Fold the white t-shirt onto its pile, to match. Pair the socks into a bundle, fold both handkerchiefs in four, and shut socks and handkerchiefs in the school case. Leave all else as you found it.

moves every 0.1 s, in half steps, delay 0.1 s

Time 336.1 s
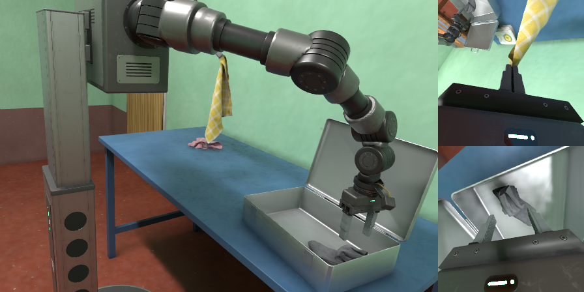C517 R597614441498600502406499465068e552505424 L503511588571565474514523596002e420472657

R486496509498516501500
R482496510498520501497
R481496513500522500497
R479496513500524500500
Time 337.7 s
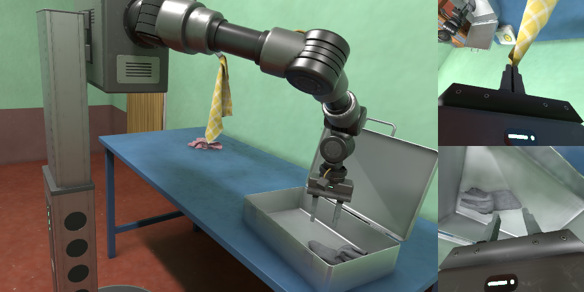C517 R580612452500600500406500534044e548505415 L503511588571565474514523596002e420472657

hold
R497510499500498500497
R497522499
R497528499
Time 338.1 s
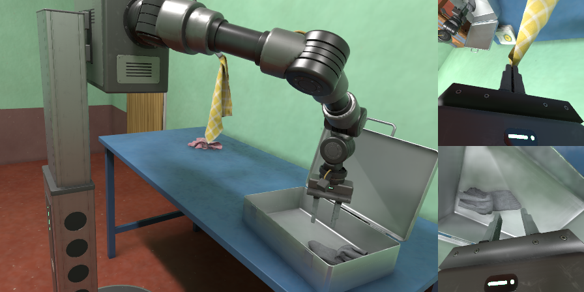C517 R579613452499600501406499533041e548505415 L503511588571565474514523596002e420472657

R498528501499498498500e504508511
R498528501
R498526501499498498496
R496526501500498500500
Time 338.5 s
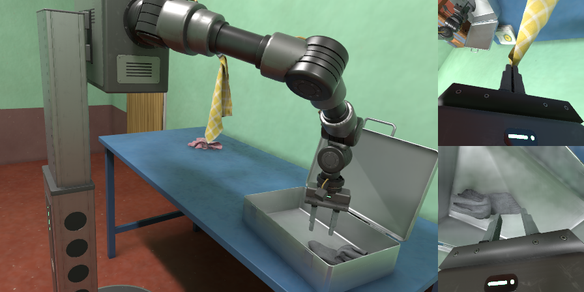C517 R579619452500600500405500532037e549508418 L503511588571565474514523596002e420472657

R496526499500498500500
R497526499500498500500
R497526499
R498526501499498498500
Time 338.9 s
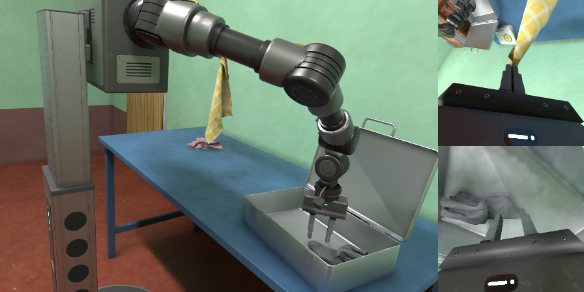C517 R578626452500600500405500531037e549512420 L503511588571565474514523596002e420472657

R496526501499496498497
R496526501500498500507
R497524499500498500500
R498516501
